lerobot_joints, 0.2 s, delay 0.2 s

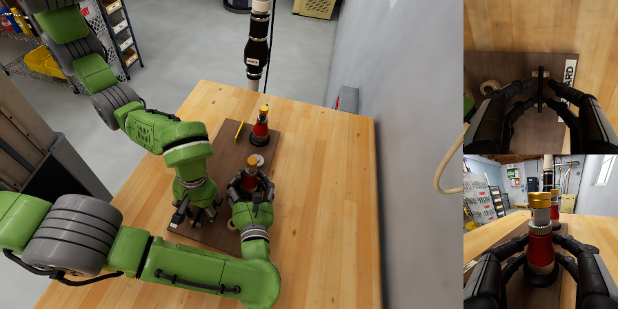R joints 1 4 63 3 115 -114 17, 508 40 64, -12 98 -19, 99 12 1, 27, tips 19 -21 146, 18 22 146, -18 29 146, -18 -29 146. L joints -38 -15 60 70 116 153 141, 390 -47 37, 0 0 -100, -98 22 0, 20, tips 19 18 146, 18 -18 146, -18 -17 146, -18 18 147. Torso joints 804. Base. Camera 488 -290 589, -5 61 -79, 99 11 2
{"right_j1.pos": 0.8, "right_j2.pos": 4.0, "right_j3.pos": 62.8, "right_j4.pos": 3.5, "right_j5.pos": 115.2, "right_j6.pos": -114.3, "right_j7.pos": 16.6, "right_grip.pos": 21, "right_thumb_x.pos": 18.9, "right_thumb_y.pos": -21.0, "right_thumb_z.pos": 146.0, "right_index_x.pos": 18.4, "right_index_y.pos": 21.8, "right_index_z.pos": 146.2, "right_middle_x.pos": -18.4, "right_middle_y.pos": 29.1, "right_middle_z.pos": 146.1, "right_ring_x.pos": -18.4, "right_ring_y.pos": -29.1, "right_ring_z.pos": 145.9, "left_j1.pos": -38.3, "left_j2.pos": -15.0, "left_j3.pos": 60.0, "left_j4.pos": 69.8, "left_j5.pos": 115.8, "left_j6.pos": 153.0, "left_j7.pos": 141.2, "left_grip.pos": 16, "left_thumb_x.pos": 18.5, "left_thumb_y.pos": 18.3, "left_thumb_z.pos": 146.3, "left_index_x.pos": 18.4, "left_index_y.pos": -18.0, "left_index_z.pos": 146.3, "left_middle_x.pos": -18.4, "left_middle_y.pos": -17.4, "left_middle_z.pos": 146.3, "left_ring_x.pos": -18.4, "left_ring_y.pos": 18.0, "left_ring_z.pos": 146.7, "t1.pos": 803.6, "forward.pos": 0.0, "left.pos": 0.0, "turn_left.pos": 0.0}

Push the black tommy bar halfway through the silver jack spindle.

{"right_j1.pos": 0.8, "right_j2.pos": 4.3, "right_j3.pos": 62.4, "right_j4.pos": 3.4, "right_j5.pos": 115.5, "right_j6.pos": -114.4, "right_j7.pos": 16.4, "right_grip.pos": 9, "right_thumb_x.pos": 18.9, "right_thumb_y.pos": -12.1, "right_thumb_z.pos": 143.0, "right_index_x.pos": 18.4, "right_index_y.pos": 8.8, "right_index_z.pos": 142.1, "right_middle_x.pos": -18.4, "right_middle_y.pos": 18.0, "right_middle_z.pos": 144.1, "right_ring_x.pos": -18.4, "right_ring_y.pos": -16.1, "right_ring_z.pos": 143.0, "left_j1.pos": -38.2, "left_j2.pos": -14.4, "left_j3.pos": 57.7, "left_j4.pos": 71.0, "left_j5.pos": 117.1, "left_j6.pos": 151.4, "left_j7.pos": 142.4, "left_grip.pos": 16, "left_thumb_x.pos": 18.5, "left_thumb_y.pos": 18.5, "left_thumb_z.pos": 146.4, "left_index_x.pos": 18.4, "left_index_y.pos": -18.3, "left_index_z.pos": 146.4, "left_middle_x.pos": -18.4, "left_middle_y.pos": -17.8, "left_middle_z.pos": 146.4, "left_ring_x.pos": -18.4, "left_ring_y.pos": 18.4, "left_ring_z.pos": 146.8, "t1.pos": 803.8, "forward.pos": 0.0, "left.pos": -0.1, "turn_left.pos": 0.0}
